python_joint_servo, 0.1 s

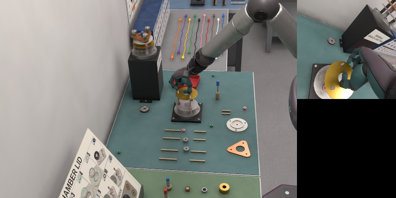R joints -17 42 -28 105 64 4 -37, 598 -69 106, 1 1 -100, 91 -43 1, 18, tips 17 24 107, 17 69 108, 6 45 63, -10 43 56, -22 41 51. Torso joints 756. Base. Camera 308 1378 1180, 23 -77 -60, -97 -23 -8
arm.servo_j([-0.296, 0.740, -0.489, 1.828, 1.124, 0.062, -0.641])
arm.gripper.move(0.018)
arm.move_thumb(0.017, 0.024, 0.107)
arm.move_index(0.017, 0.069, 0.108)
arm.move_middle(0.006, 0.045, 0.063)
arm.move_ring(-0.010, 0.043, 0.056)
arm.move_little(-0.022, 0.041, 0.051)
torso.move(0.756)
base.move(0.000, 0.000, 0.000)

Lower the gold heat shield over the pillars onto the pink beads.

arm.servo_j([-0.295, 0.741, -0.488, 1.827, 1.124, 0.063, -0.640])
arm.gripper.move(0.003)
arm.move_thumb(0.017, 0.026, 0.105)
arm.move_index(0.018, 0.066, 0.107)
arm.move_ring(-0.011, 0.044, 0.055)
arm.move_little(-0.021, 0.041, 0.051)
